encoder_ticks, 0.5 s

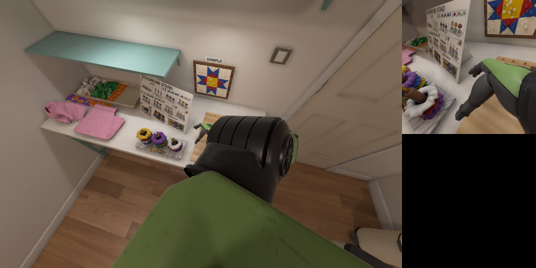R joints -33 40 88 -10 108, 341 -405 855, 50 45 -74, 56 -82 -12, 96, tips 15 -12 123, 24 106 124, 6 106 126, -10 40 66. Torso joints 873. Base. Head -58 60. Camera 85 -57 1611, 26 -42 -87, -85 -53 0
1676,2500,3047,1940,3281,96,15,-12,123,24,106,124,6,106,126,-10,40,66,873,0,0,2048,1388,2732

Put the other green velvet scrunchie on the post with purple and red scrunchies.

1704,2535,3057,1699,3237,96,15,-12,123,24,106,124,6,107,125,-10,40,66,873,0,0,2048,1388,2732
